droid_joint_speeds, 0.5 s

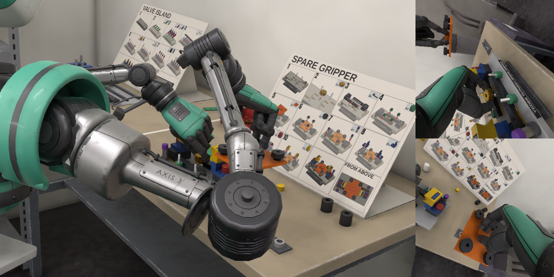R joints -7 74 41 138 59 -109 54, 371 -401 186, -8 -13 -99, 86 -51 0, 7, tips 15 35 123, 24 57 125, 6 58 125, -10 43 56, -22 41 51. L joints 83 0 -76 75 83 -52 -63, 498 -243 89, 48 -27 -83, 49 87 0, 14, tips 15 -26 124, 16 -65 125, 7 -45 63, -10 -43 56, -22 -41 51. Torso joints 228. Base. Camera -583 -725 593, 85 37 -36, 42 -91 6

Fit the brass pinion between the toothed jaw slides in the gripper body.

[0.00, 0.00, 0.00, 0.00, 0.00, 0.00, 0.00, 1.00, 0.000, 0.000, 0.000, 0.000, 0.000, 0.000, 0.000, 0.000, 0.000, 0.000, 0.000, 0.000, 0.000, 0.000, 0.000, -0.02, 0.00, -0.02, 0.00, -0.03, 0.02, 0.02, 1.00, 0.000, 0.000, 0.000, 0.000, 0.000, 0.000, 0.000, 0.000, 0.000, 0.000, 0.000, 0.000, 0.000, 0.000, 0.000, 0.000, 0.000, 0.000, 0.000]
